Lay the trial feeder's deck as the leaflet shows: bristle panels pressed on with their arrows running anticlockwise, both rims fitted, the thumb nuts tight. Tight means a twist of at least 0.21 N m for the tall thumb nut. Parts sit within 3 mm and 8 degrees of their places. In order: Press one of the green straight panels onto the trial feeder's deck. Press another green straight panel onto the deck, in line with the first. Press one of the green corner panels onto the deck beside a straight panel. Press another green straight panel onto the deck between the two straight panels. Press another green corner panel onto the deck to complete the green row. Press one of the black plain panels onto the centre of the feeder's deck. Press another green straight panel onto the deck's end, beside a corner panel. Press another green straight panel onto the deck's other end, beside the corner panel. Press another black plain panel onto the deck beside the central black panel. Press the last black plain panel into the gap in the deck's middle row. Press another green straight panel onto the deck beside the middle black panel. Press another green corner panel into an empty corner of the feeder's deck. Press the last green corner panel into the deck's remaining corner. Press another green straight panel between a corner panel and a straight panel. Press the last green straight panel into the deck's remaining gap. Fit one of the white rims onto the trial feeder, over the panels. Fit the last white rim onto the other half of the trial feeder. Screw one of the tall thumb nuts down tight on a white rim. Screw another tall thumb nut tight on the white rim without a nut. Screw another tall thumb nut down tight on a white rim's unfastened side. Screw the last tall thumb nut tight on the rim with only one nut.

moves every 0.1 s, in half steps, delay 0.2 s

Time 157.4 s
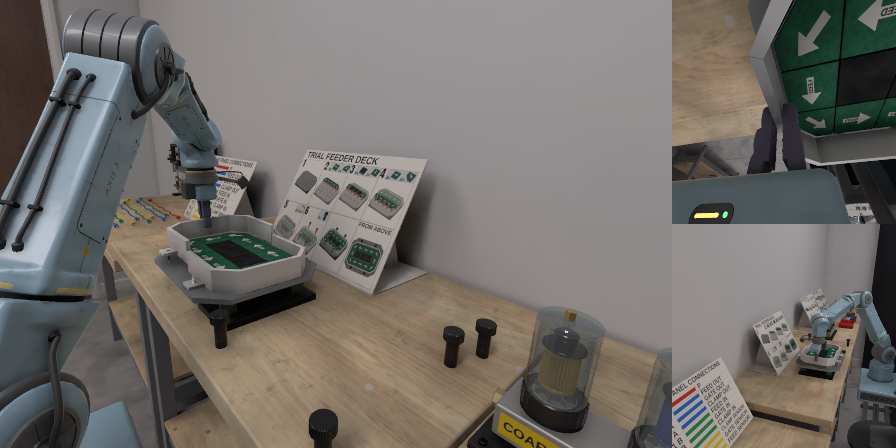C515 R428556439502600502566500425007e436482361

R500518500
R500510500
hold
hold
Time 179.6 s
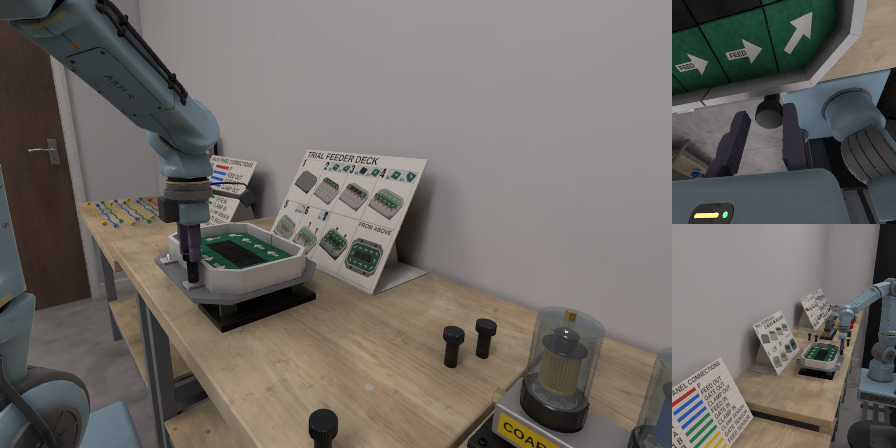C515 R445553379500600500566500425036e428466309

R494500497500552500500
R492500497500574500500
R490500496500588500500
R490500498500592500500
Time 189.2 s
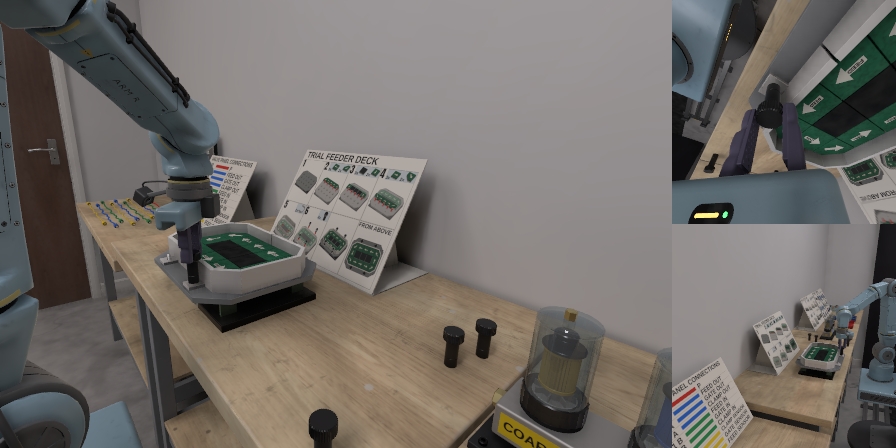C515 R443553385500600501511499599026e428466314

R507502493497600500500
R506502492497596500500
R504502490499586501500
R502502493499566501500
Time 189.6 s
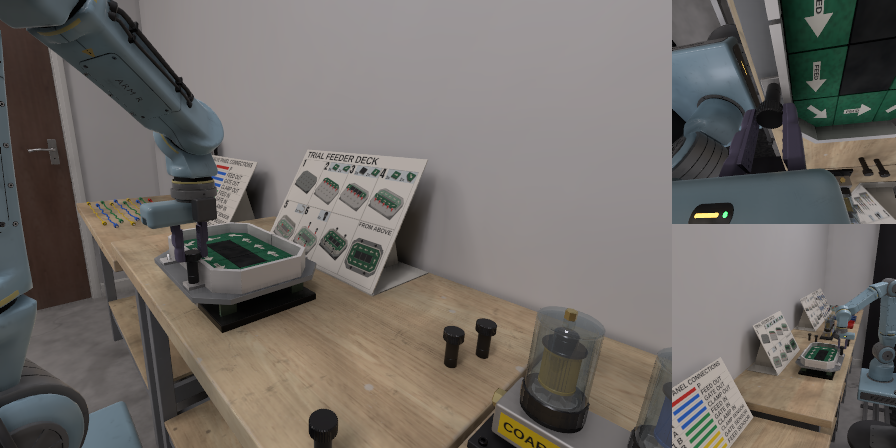C515 R445553384500600501577499564026e428466313

R501502496499534501500
R499502499499510501500
hold
R500502500
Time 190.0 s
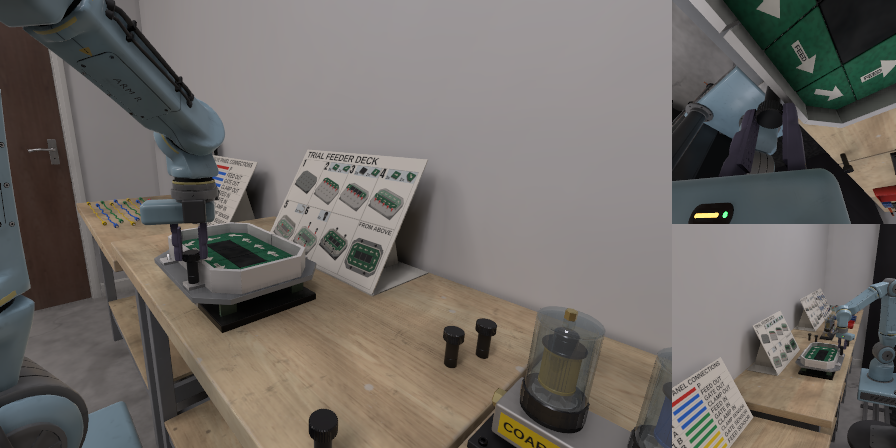C515 R446553383500600500596500529026e428466312

R500502500499500501511
R500500500
R501500501499498501500
R503500503500494500500
R504500504500484500500
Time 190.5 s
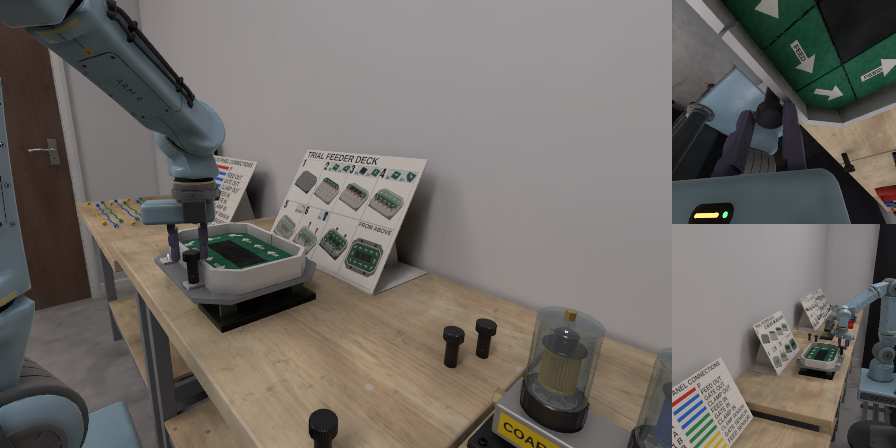C515 R446554383500600500596500529037e428466313

R501500507500460500500
R497500508501436501500
R493500510501414501500
R490500510500402500500
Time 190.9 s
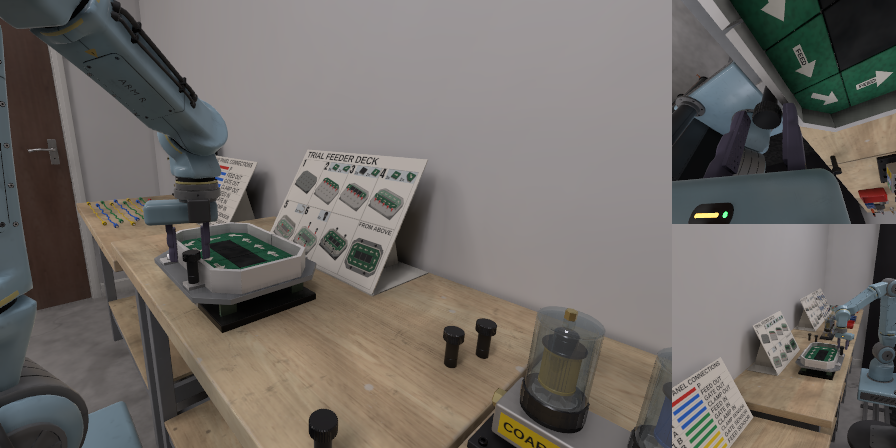C515 R447554384500600500590500543037e428466314

R487500510500398500500
R484500507500398500500
R486500503501398501500
R486500500501398501500
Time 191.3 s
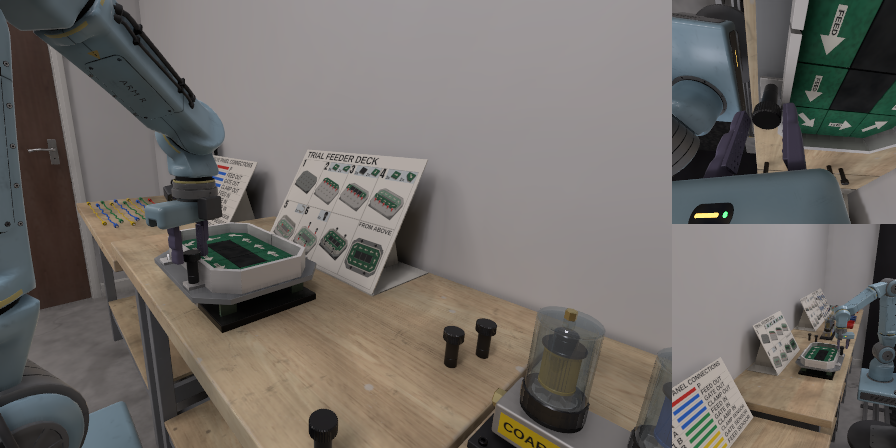C515 R445554386500600500541500591037e429466315

R486500497500398500500
R486500494500400500500
R487500493500400500500
R489500489500402500500
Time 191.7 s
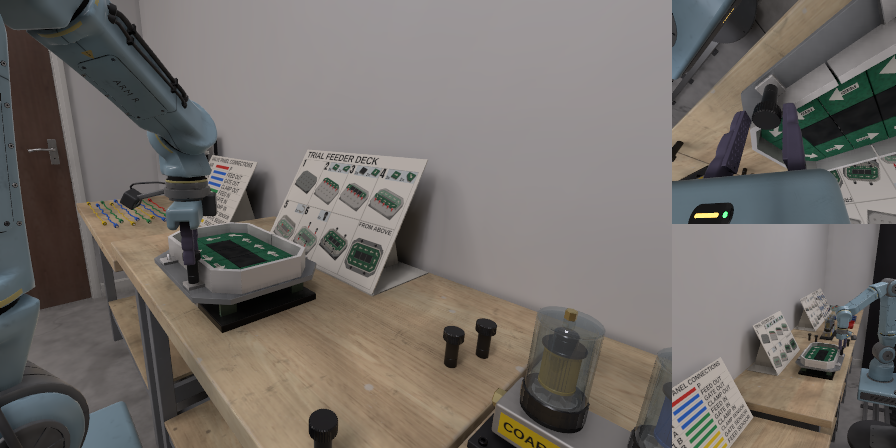C515 R441554386500600500464500593037e428466314

R492500489500402500500
R495500486501404501500
R497500486501404501500
R499498484500402500500
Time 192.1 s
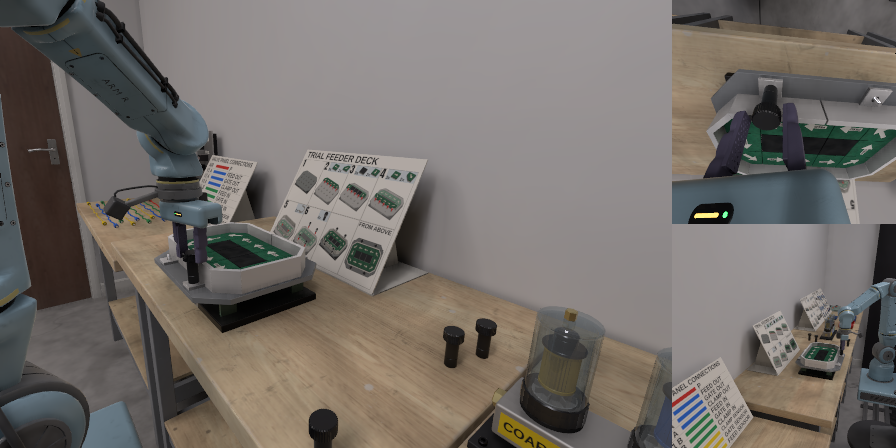C515 R439554384500600500406500535037e427466311

R500498486500404500500
R504500487500406500500e504500487
R507502487500406500500e507500487
R509500489500406500500
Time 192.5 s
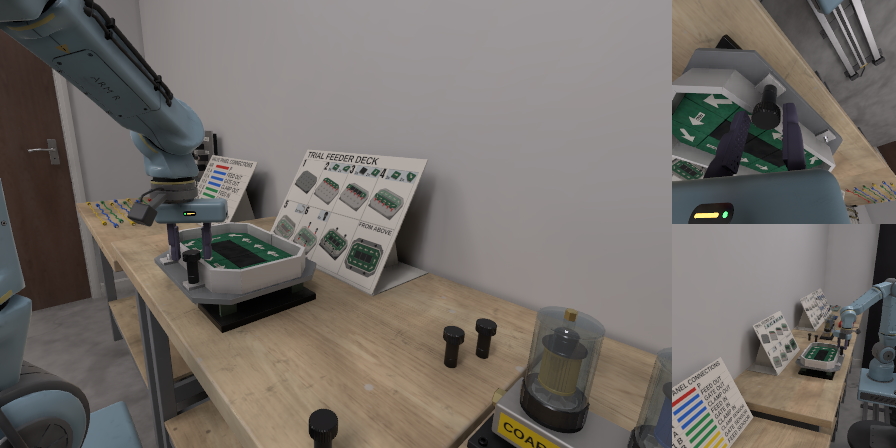C515 R439553380500600500407500464037e426466308

R510498490501408501500
R513500493500408503500
R513500496500408500500
R513500499500406500500
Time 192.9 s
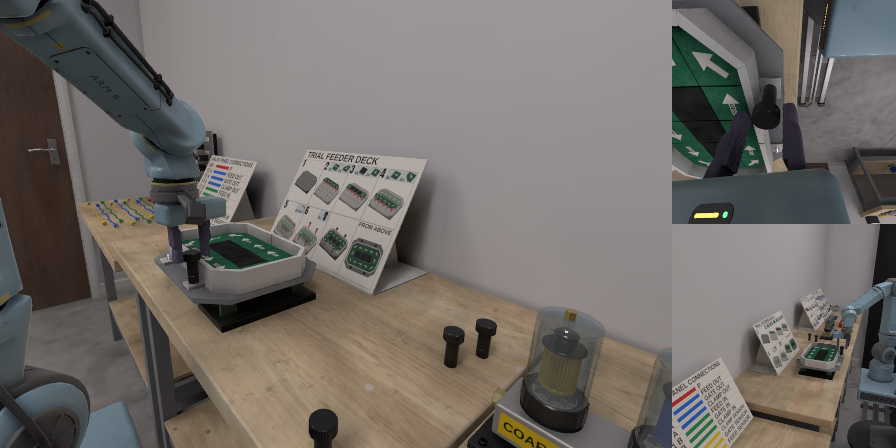C515 R440553378500600500446500416037e427466307

R513500499501406501500
R514500503501408501500
R513500504500418500500
R510500504500430500500
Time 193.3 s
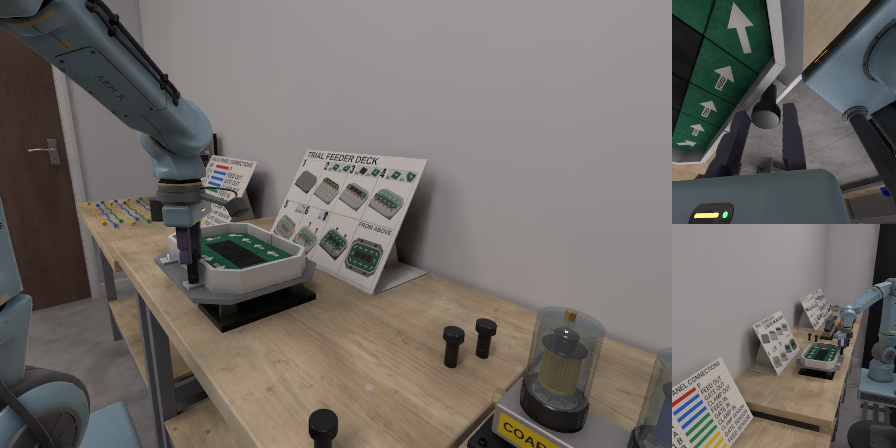C515 R443554378500600500515500401037e428466307

R504500504500456500500
R498500507500480500463
hold
R499500501
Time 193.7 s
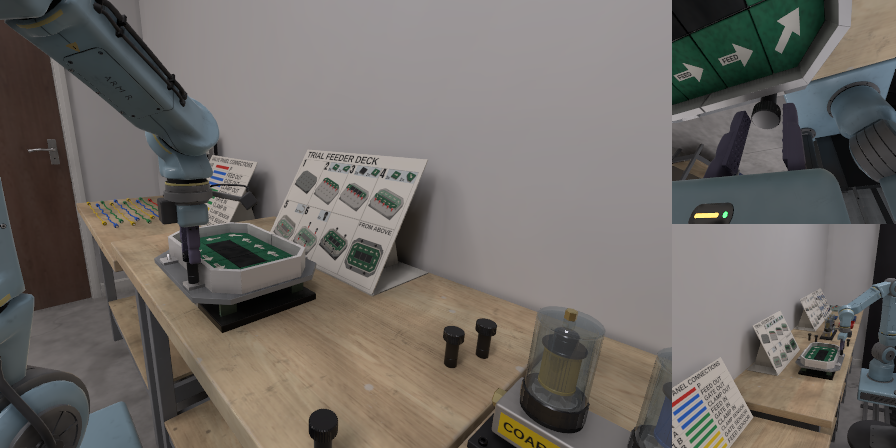C515 R445553379500600500562500421037e428466308

R499500501500504500500
R497500500500512500500
R496500499500534500500
R494500497500560500500
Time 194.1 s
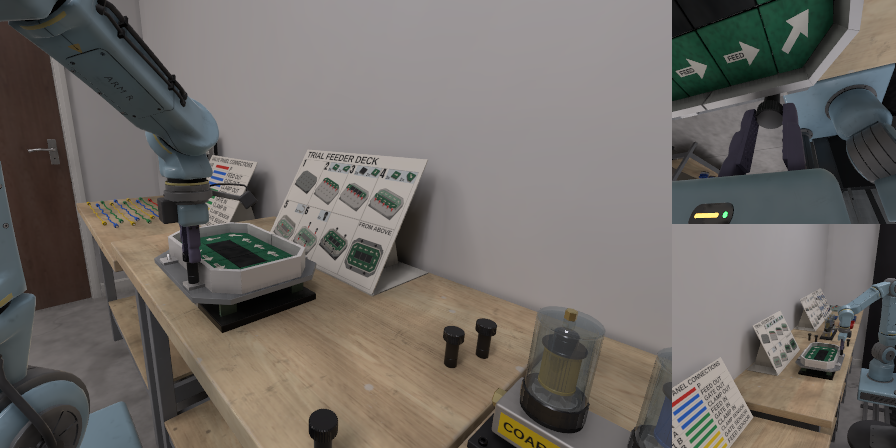C515 R445553379500600500561500421026e428466309

R492500497500578500500
R490500498500590500500
R489500500500594500500
R490500501499594499500
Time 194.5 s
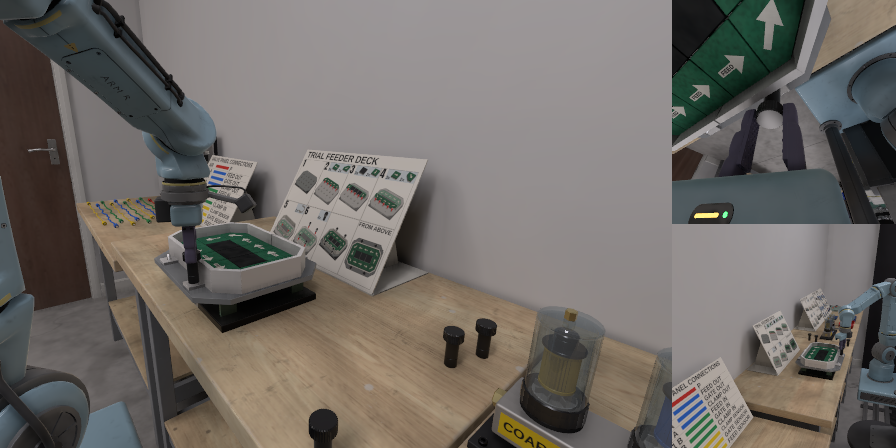C515 R444553379500600500526500403026e428466308

R489500503499592499500
R490500504499594499500
R491500506499594499500
R493502507499594499500
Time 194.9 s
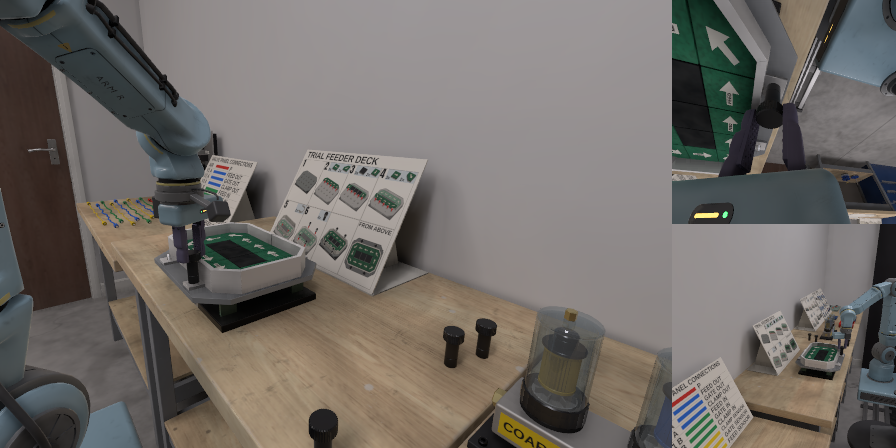C515 R441553379500600500457500410026e427466308

R494502508499594499500
R496502510499598499500
R498502510497596500500
R501502510497596500500
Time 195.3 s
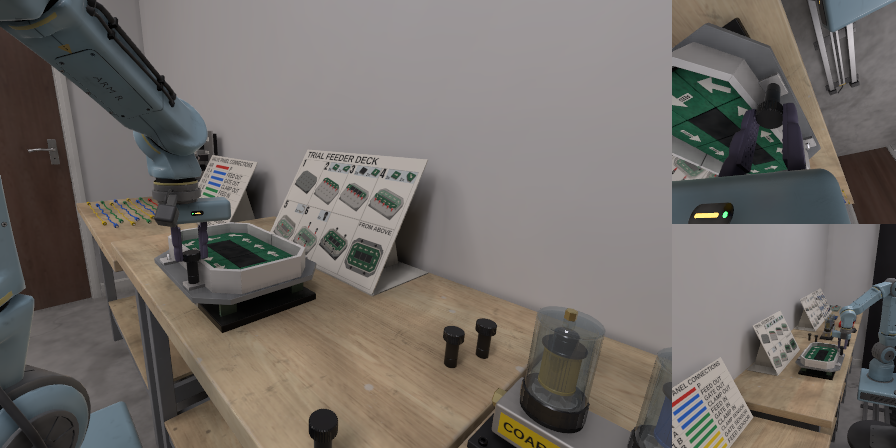C515 R440554381500600501408500461026e427466309

R501502510499598499500
R504502510499598499500
R506502509499598499500
R507502507499598499500
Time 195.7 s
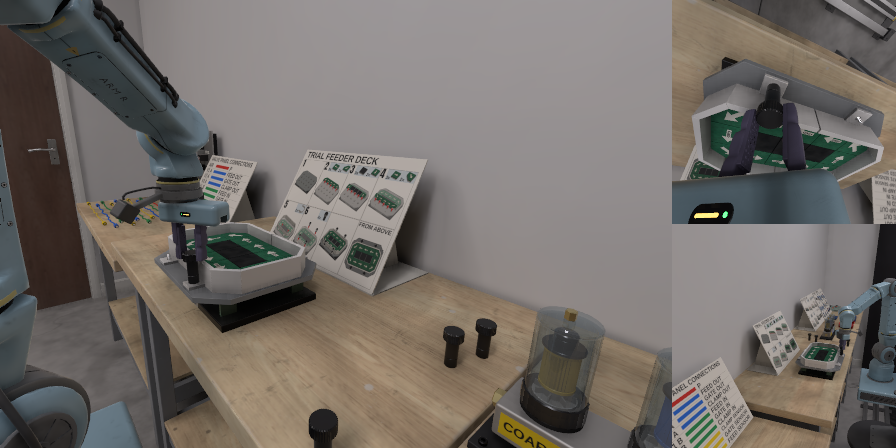C515 R440554383500600501406500533026e427466311

R508502506497598500500
R510502504497598500500
R510502502497600500500
R511502500497602500500
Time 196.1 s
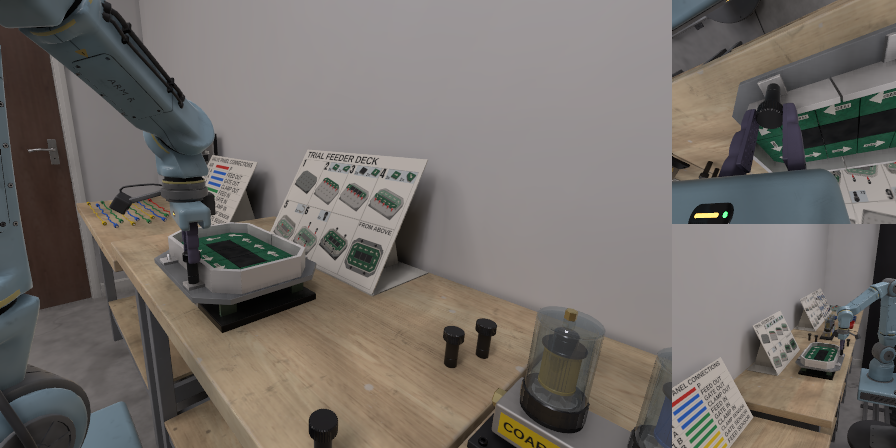C515 R441554385500600501454499589026e428466313

R511502497497604500500
R510502496497602500500
R510502493497602500500
R509502492497602500500
